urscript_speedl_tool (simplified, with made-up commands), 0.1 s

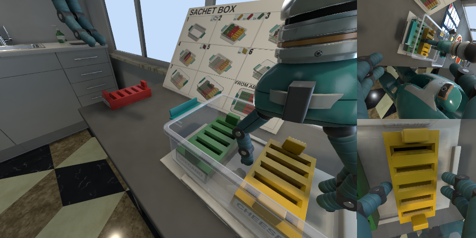R 146 166 106, 15 98 -16, 68 -22 -70, 74, tips 0 -46 146, 12 45 147, -12 45 147. L -124 -26 272, 67 68 -29, 63 -73 -27, 100, tips 0 59 146, 12 -58 147, -12 -58 147. Base. Head 15 35. Camera 209, 0 58 81, 100 0 0

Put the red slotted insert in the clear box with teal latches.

right: speedl(in_tool([-0.001, 0.024, -0.018, -0.63, 0.04, 0.01]), a=5)
right: rq_move(122)
right: set_thumb([0.000, 0.026, 0.000])
right: set_index([0.000, -0.027, 0.000])
right: set_middle([0.000, -0.026, 0.000])
left: speedl(in_tool([0.000, 0.000, 0.000, 0.00, 0.00, 0.00]), a=5)
left: rq_move(52)
left: set_thumb([0.000, 0.000, 0.000])
left: set_index([0.000, 0.000, 0.000])
left: set_middle([0.000, 0.000, 0.000])
set_base([0.000, 0.000, 0.00])
set_head([0.00, 0.00])
